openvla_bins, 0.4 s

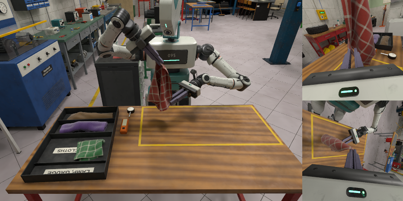R 42 -184 877, 63 54 56, 77 -52 -37, 2. L 106 6 1007, -79 51 -35, -58 -42 69, 12. Base. Camera 1535, -2 -85 -53

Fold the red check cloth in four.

128 128 128 128 128 128 0 128 128 127 128 128 128 0 128 128 128
